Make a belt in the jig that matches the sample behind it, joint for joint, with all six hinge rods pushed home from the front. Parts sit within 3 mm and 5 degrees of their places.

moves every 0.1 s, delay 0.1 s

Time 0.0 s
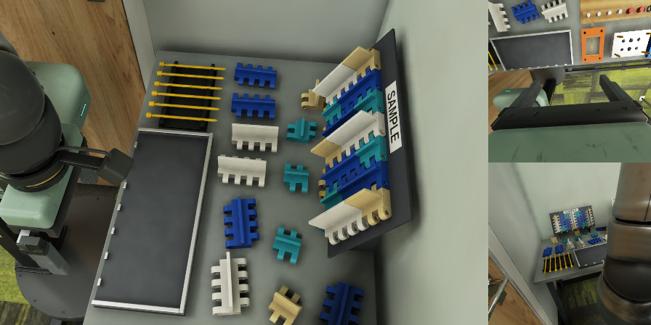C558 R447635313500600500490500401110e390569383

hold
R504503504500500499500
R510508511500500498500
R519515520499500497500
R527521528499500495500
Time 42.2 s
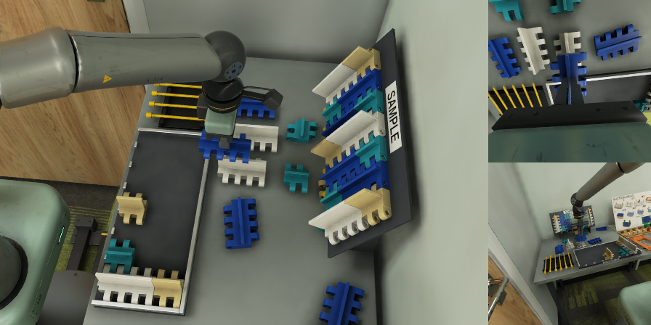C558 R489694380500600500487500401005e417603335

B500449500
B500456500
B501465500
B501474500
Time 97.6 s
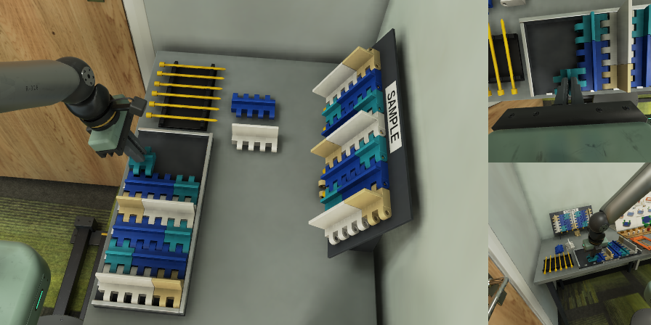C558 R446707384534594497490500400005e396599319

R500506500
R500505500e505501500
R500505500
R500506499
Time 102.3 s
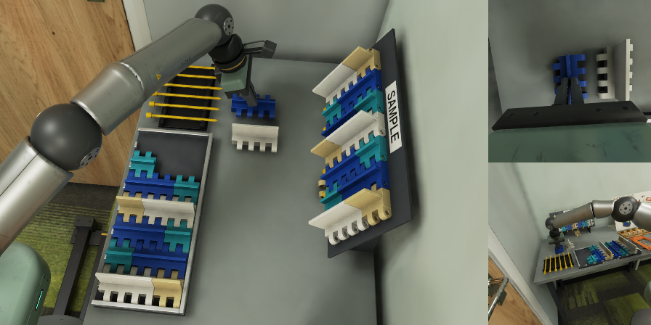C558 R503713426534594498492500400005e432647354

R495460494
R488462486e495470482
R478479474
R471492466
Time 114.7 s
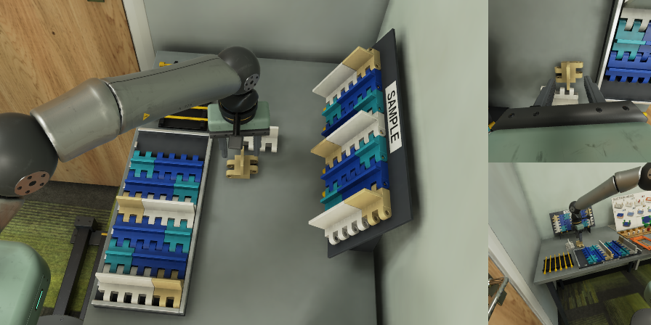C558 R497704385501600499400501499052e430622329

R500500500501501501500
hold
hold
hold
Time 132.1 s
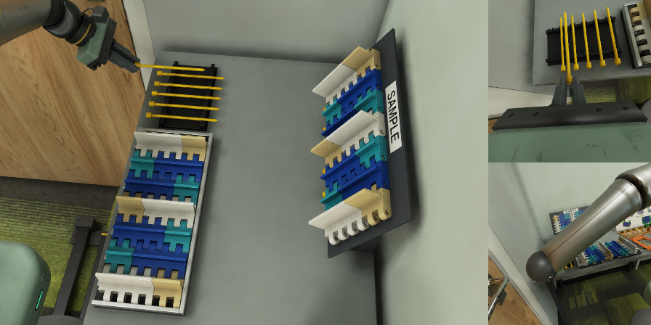C558 R433703439565576502491511401011e389616355

R465495456496501501500
R466495456496501501500
R466494456497500500500
R465494456497500500500
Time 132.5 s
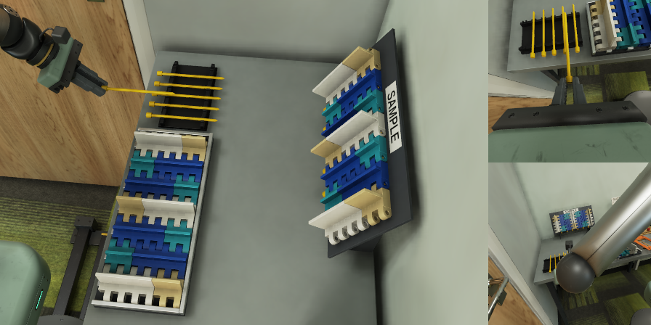C558 R418701419564576498491506401011e382606342

R465495456496501501500
R467499457496501501500
R469507460497501501500
R479524473
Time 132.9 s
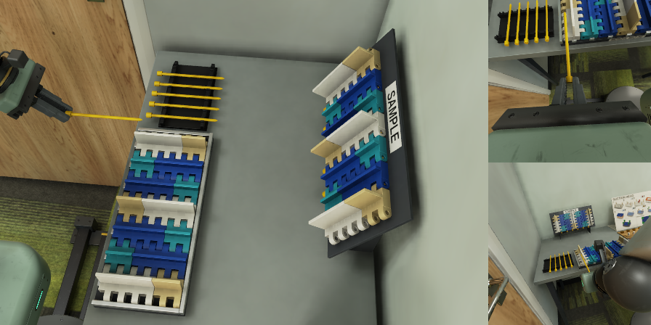C558 R405700402564577496491502400011e377600333

R490539488498500500500
R496537496
R498525499
R500512500
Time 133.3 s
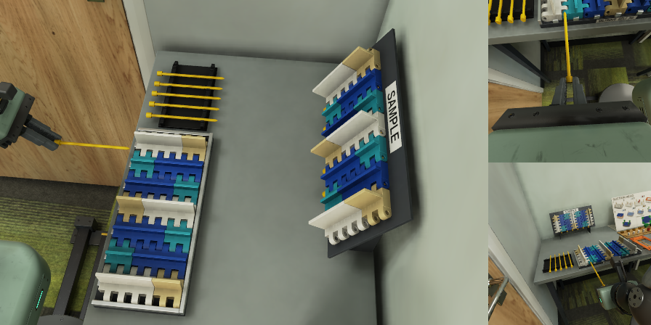C558 R399713395564576493490499400011e376602338

hold
hold
hold
R506500499
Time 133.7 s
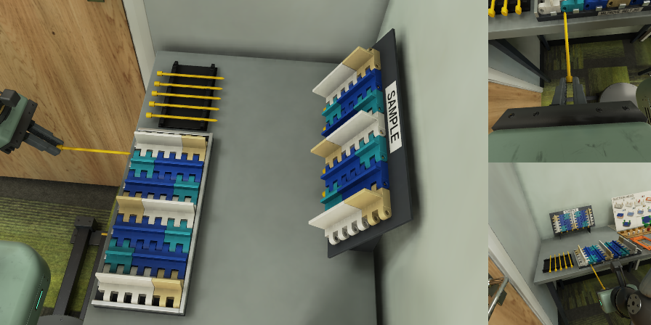C558 R399716394564577494490500400011e376603340

R512500499
R516500498
R519500498
R526500498
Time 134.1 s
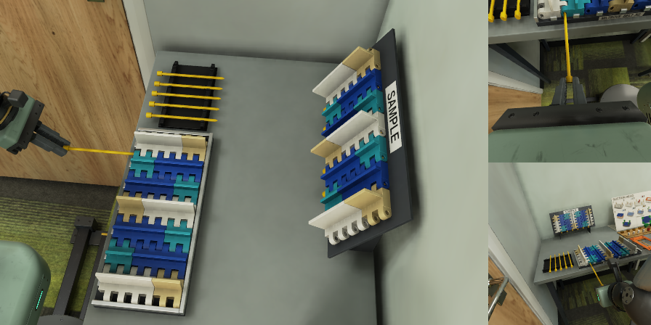C558 R404716394564577493490499400011e378603339

R533500497
R537500496
R538500496
R538500496
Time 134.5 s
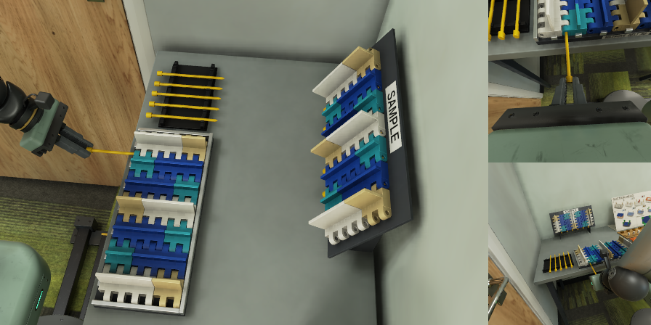C558 R417716393564577493490499400011e382603337

R536500496
R531500497
R524500498
R517499498
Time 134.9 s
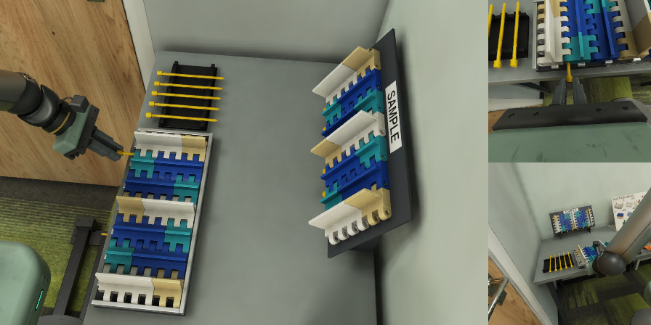C558 R433716391564577493490499400011e387603336

R511500498
R505500500
hold
hold
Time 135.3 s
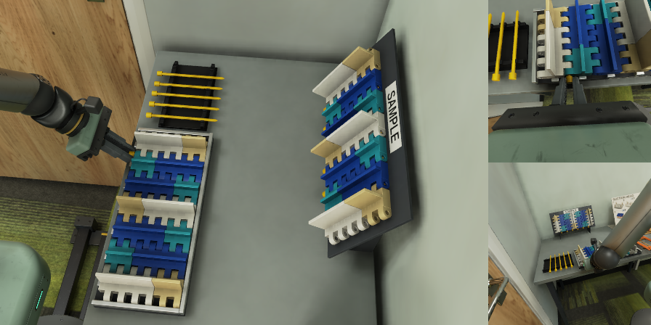C558 R438716391564577493490500400011e388603336

hold
R500500500500500500510
R500500500500500500505
hold
hold
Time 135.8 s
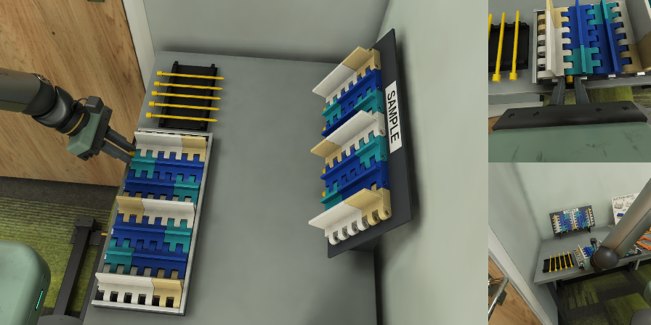C558 R438716391564577494491500400016e388603336

R499498500
R495493500
R491487503
R493488516
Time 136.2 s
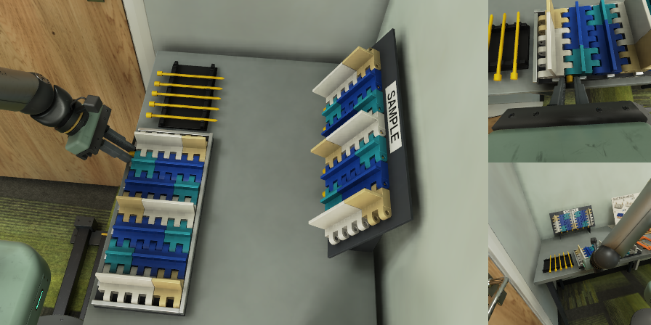C558 R437715391564577494490500400016e388603335

R500493531
R506497543
R509497550
R510498554
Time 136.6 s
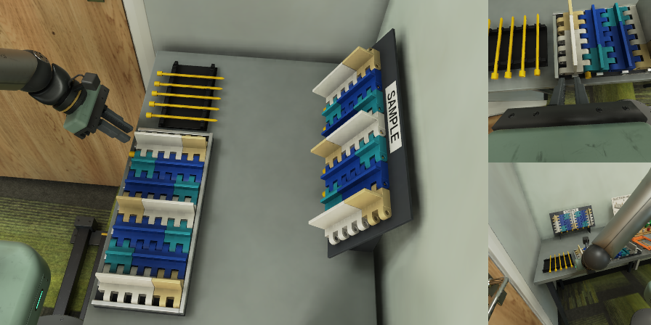C558 R437711406564577493490499400016e390608344

R511498554
R511498554
R510498554
R509499550
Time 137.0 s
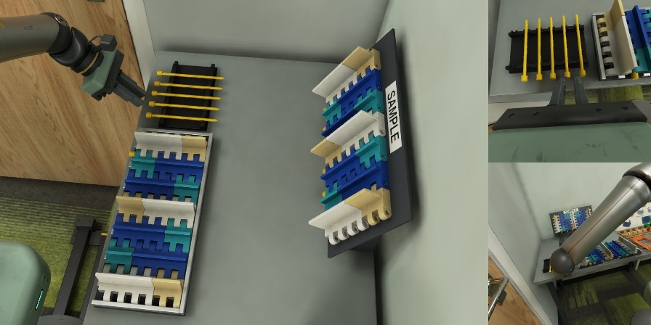C558 R442710427564577493490499401016e394617355

R509499543
R506499531
R503499518
R502499507
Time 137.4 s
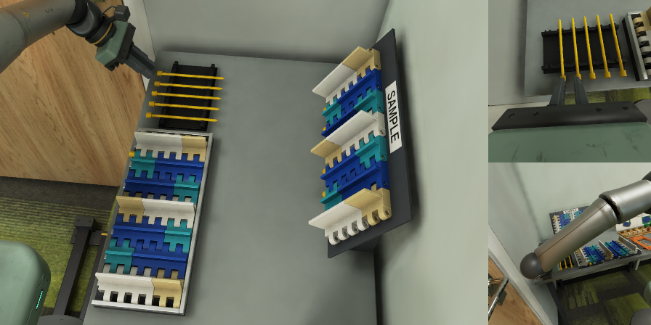C558 R445709446563577493490499401016e395631366

R501500502
hold
hold
R503509500501500500504
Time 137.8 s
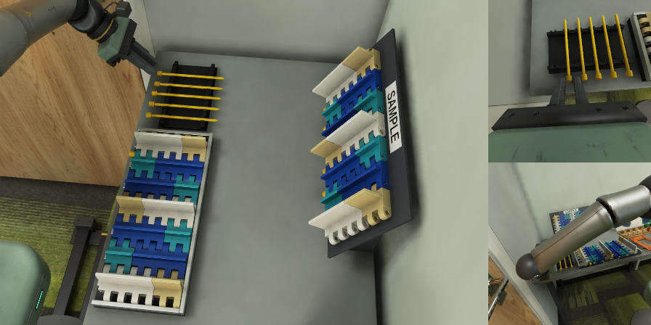C558 R445709448564577493490499400016e395632368

R506517500
R506517500
R503510500
R501505500
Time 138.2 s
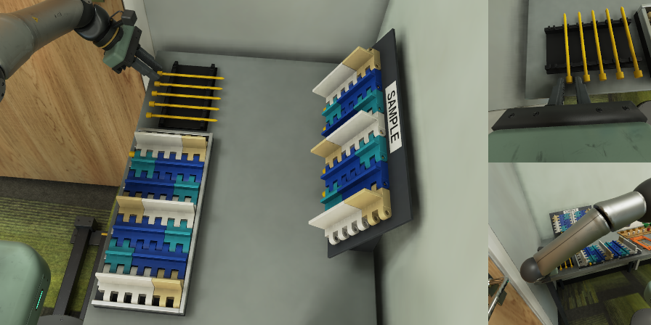C558 R447715448564577494490500400020e396635369

hold
hold
R500500500500500500480
hold
hold
